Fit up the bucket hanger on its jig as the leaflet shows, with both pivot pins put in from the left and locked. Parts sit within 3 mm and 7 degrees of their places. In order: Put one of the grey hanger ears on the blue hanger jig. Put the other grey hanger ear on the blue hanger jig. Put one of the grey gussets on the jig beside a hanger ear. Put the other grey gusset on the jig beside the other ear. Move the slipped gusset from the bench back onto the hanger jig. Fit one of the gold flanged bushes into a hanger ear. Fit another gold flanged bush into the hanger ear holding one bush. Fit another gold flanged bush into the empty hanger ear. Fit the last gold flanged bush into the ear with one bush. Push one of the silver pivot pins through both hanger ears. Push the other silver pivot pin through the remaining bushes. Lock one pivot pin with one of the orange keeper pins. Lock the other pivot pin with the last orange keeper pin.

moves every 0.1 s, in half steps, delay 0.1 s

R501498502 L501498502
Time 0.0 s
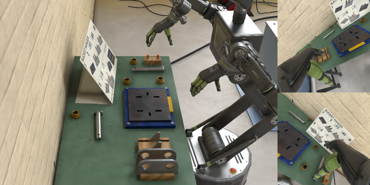C539 R535747663499600501401500487096t515488623i521606624m504606625r487607622l472604602e552708742 L581746563500600499599500513096t515512623i521394624m504394625r487393622l472396602e657748547

B500502500
B500508499
B501516498
B502524496
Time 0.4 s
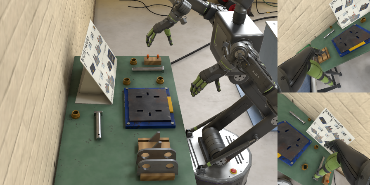C539 R535747661500600500401500487096t515488623i521606624m504606625r487607622l472604602e552708740 L581745561500600499599500513096t515512623i521394624m504394625r487393622l472396602e657748546

B502531495
L501500497 B502538495
B502543495
B502549493
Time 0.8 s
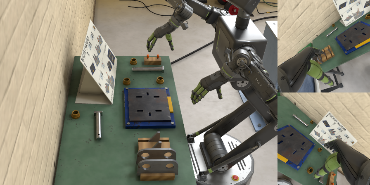C539 R536747648500600501401500489096t515488623i521606624m504606625r487607622l472604602e553708728 L580746547500600499599500511096t515512623i521394624m504394625r487393622l472396602e656748533

B503553492
B503556492
B503557493
B503558492
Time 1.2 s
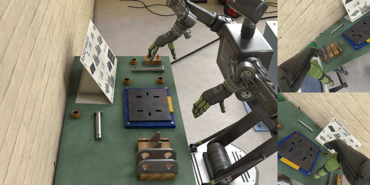C539 R537747626500600501400500491096t515488623i521606624m504606625r487607622l472604602e556708707 L579746525500600500600500509096t515512623i521394624m504394625r487393622l472396602e654748510

B504559492
B504558492
B503554492
B502551493
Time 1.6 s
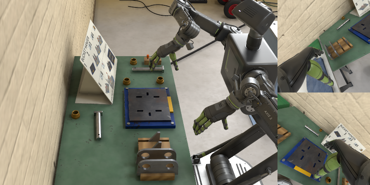C539 R538747603500600501400500493096t515488623i521606624m504606625r487607622l472604602e559708684 L577746500500600500600500507096t515512623i521394624m504394625r487393622l472396602e652748484

R503498508 B502547494
B502542494
B502535495
B502528496
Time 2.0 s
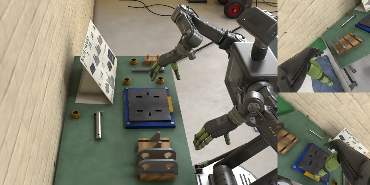C539 R538747585500600501400500495096t515488623i521606624m504606625r487607622l472604602e561708665 L575746482500600500600500505096t515512623i521394624m504394625r487393622l472396602e649748463

B502521497
B501514498
hold
hold
